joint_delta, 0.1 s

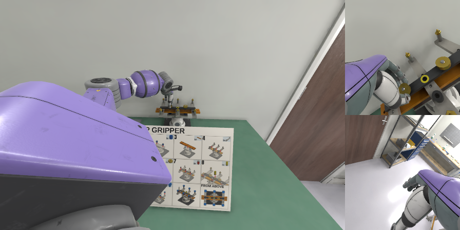R joints 45 110 21 99 103 -92 23, 380 -438 476, 0 0 -100, 98 -18 0, 96, tips 15 -12 123, 21 106 124, 4 106 125, -13 107 122. L joints 71 91 -49 73 63 -59 49, 424 705 168, 0 3 -100, -53 -85 -3, 19, tips 15 -30 124, 24 -65 125, 6 -63 125, -10 -40 59. Torso joints 432. Base. Head 63 32. Camera 127 81 517, 39 76 -52, 89 -45 0

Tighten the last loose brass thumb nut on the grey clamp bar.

R500500500499499500499500t500500500 L484527483449723621162485t503470488i497518494m500515493r500499498 B500500500 E499500
